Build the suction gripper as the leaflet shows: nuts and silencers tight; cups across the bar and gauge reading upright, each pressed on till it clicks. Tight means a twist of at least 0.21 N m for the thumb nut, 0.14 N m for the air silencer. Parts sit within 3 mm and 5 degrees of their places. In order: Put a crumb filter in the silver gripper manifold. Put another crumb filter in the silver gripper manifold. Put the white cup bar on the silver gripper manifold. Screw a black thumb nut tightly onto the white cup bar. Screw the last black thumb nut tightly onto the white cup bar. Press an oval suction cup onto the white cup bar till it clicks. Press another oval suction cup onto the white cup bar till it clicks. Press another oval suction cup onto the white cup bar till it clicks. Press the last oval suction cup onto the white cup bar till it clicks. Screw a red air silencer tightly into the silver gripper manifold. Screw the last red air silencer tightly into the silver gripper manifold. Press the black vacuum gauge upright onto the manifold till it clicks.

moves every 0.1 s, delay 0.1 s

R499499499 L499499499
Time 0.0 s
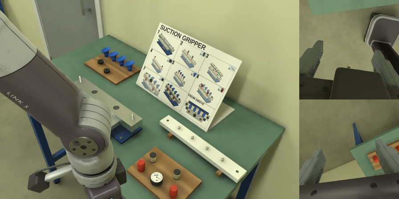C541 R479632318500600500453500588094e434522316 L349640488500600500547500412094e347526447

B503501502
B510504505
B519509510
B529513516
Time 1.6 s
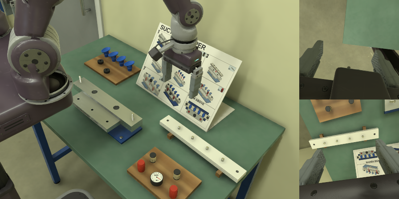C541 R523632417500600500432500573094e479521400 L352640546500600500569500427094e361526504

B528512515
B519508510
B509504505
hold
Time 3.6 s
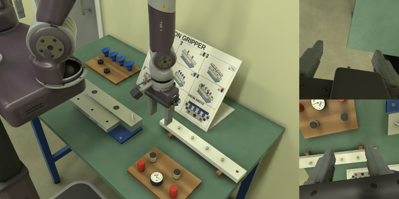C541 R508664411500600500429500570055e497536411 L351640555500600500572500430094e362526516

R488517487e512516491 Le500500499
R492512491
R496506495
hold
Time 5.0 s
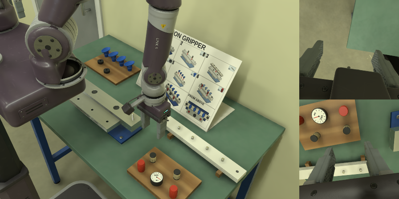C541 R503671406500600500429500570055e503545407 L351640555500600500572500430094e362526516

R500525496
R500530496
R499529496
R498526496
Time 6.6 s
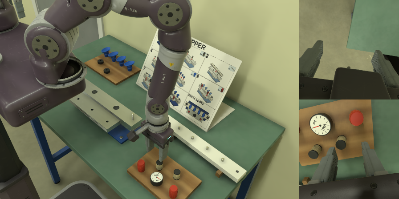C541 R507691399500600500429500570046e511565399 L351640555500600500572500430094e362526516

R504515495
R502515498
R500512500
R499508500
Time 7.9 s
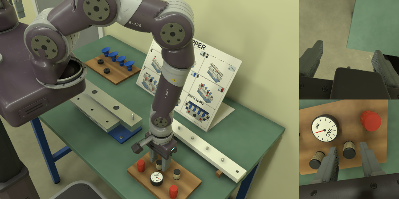C541 R509700396500600500428500569041e513573396 L351640555500600500572500430094e362526516

R499499500500500500495
hold
R500499499500500500495
hold
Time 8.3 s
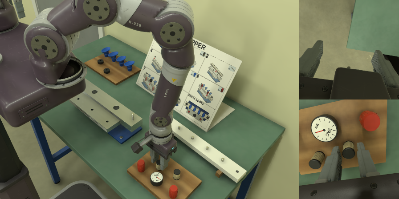C541 R508700397500600500428500569031e513573396 L351640555500600500572500430094e362526516

R500500499500500500495
hold
R499500500500500500495
hold
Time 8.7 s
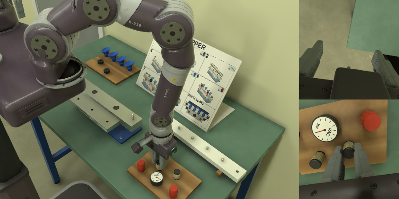C541 R509700396500600500428500569022e513573396 L351640555500600500572500430094e362526516

hold
hold
R500500499500500500505
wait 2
R499490500
R499479500
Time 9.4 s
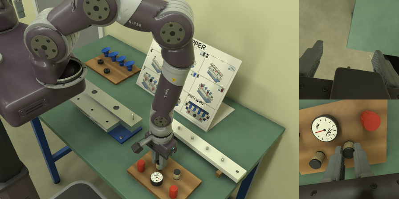C541 R508700397500600500428500569021e513573396 L351640555500600500572500430094e362526516

R500467500
R500459500
R500455499
R499455499
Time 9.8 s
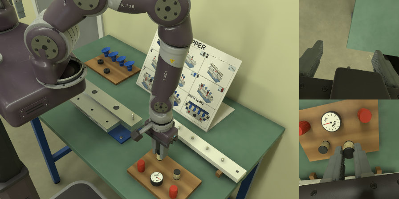C541 R508685397500600500428500569021e510560397 L351640555500600500572500430094e362526516

R496460503
R492467509
R487477518
R481485525
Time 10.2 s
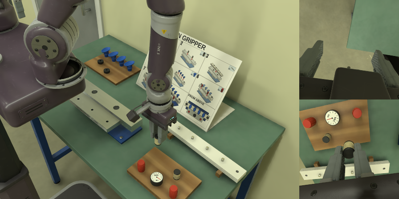C541 R506669399500600500428501570021e502543399 L351640555500600500572500430094e362526516

R476493531e491493529
R474497534501500500500
R472499535
R471499535
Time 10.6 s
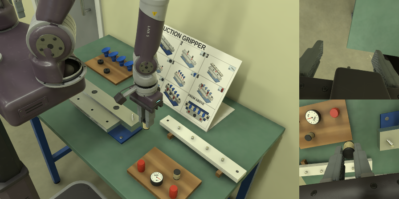C541 R496666413500600499428501570021e498539412 L351640555500600500572500430094e362526516

R473498533
R483499521
hold
R500500500
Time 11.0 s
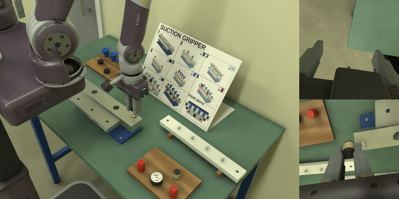C541 R487666425500600500428500569021e491539427 L351640555500600500572500430094e362526516

hold
hold
R507502507
R513505515
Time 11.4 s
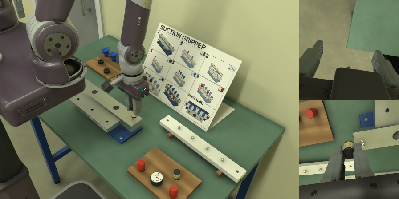C541 R487666425500600500428500569021e492539427 L351640555500600500572500430094e362526516

R509506518
R502505519
R493506523501501500500
R485507527
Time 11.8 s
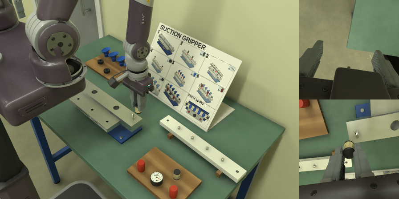C541 R490669434500600500428500570021e491541433 L351640555500600500572500430094e362526516

R477507528
R473506527
R470506525
R469505524
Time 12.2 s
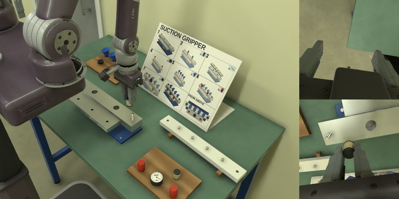C541 R479672448501600500429501570021e480545450 L351640555500600500572500430094e362526516

R467504524
R466503523
R466501522
R466500522
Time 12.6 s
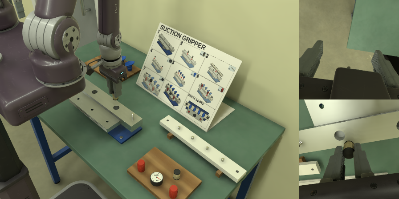C541 R466674457501600500429501570021e468547458 L351640555500600500572500430094e362526516

R466501522
R467501521
R470501519
R474500517
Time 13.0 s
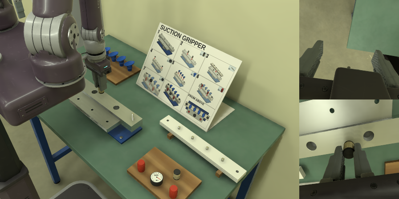C541 R450674468500600500429500570021e449547465 L351640555500600500572500430094e362526516

R481499514
R488499508e489500506 Le500500499
R494499504
hold
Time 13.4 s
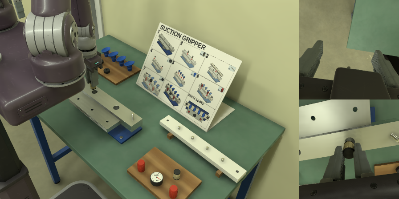C541 R444674473500600500429500570021e444548466 L351640555500600500572500430094e362526516

hold
hold
hold
R502503499
R503508499
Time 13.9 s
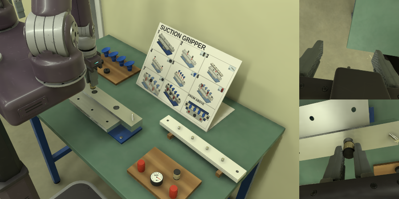C541 R444674473500600500429500570021e444548467 L351640555500600500572500430094e362526516

R503510499
R501509499
hold
R500501498
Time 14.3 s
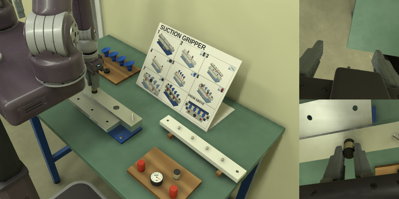C541 R445678473500600500429500570021e445551469 L351640555500600500572500430094e362526516

hold
hold
R500500499
R499501500
R499502500
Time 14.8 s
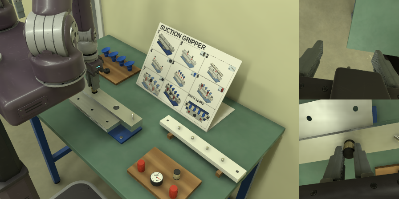C541 R445679473500600500429500570021e445552469 L351640555500600500572500430094e362526516

R500503499
R501504498
R501503498
R500502498
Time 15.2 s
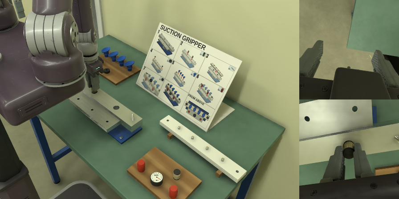C541 R445680473500600500429500570021e445553469 L351640555500600500572500430094e362526516

hold
hold
hold
R500501499
R500503499
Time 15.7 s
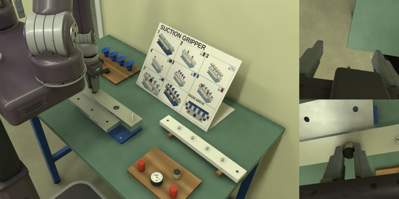C541 R445681473500600500429500570021e445554470 L351640555500600500572500430094e362526516

R501504499
R501504499
R500505498
R500504498
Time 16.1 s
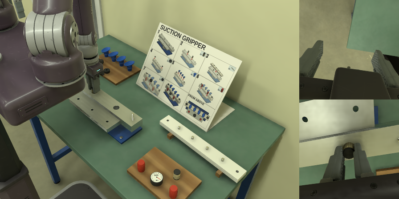C541 R445683473500600500429500570021e445556470 L351640555500600500572500430094e362526516

R500502498
hold
hold
hold
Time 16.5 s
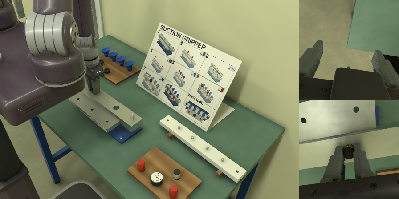C541 R445684473500600500429500570021e445557471 L351640555500600500572500430094e362526516

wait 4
R500499498500500500525
hold
hold
hold
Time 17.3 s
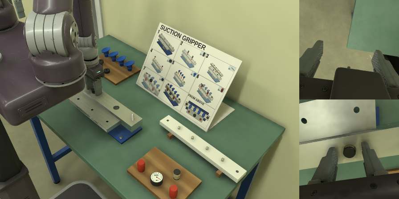C541 R445684473500600500429500570046e445557471 L351640555500600500572500430094e362526516

hold
hold
R500490499
R500481498
R505476493
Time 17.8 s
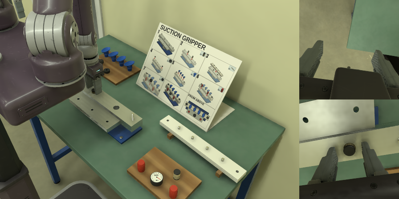C541 R445681473500600500429500570046e445556470 L351640555500600500572500430094e362526516

R511477487
R520484480
R528493474
R532498470
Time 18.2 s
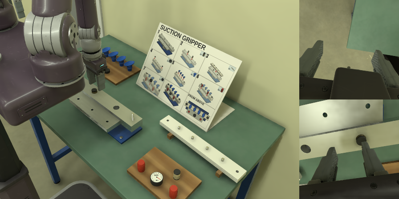C541 R451673467500600501429499570046e449547465 L351640555500600500572500430094e362526516

R532500468
R532501467
R531501468
R530501468
